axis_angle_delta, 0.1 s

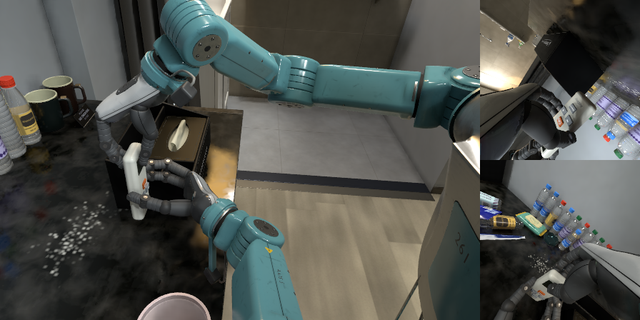R 673 -135 204, 0 3 -100, 100 0 0, 15, tips 17 30 124, 26 59 125, 5 60 125. L 666 -138 145, 99 1 16, -2 100 1, 43, tips 15 -16 125, 22 -74 125, 4 -74 125. Camera 491 264 514, 2 -80 -60, -100 -6 4

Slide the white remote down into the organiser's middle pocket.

right position: 0.0 0.1 0.0; rotation: 0.31 0.05 0.95 0.2; gripper: 0.0; thumb: 0.3 3.4 -1.6; index: -0.6 -2.2 -1.0; middle: 0.0 -1.3 -0.6
left position: 0.0 -0.1 0.0; rotation: 0.20 0.28 -0.94 0.2; gripper: 2.9; thumb: 0.1 -2.0 -0.4; index: -0.1 1.2 -0.3; middle: 0.0 0.8 -0.2
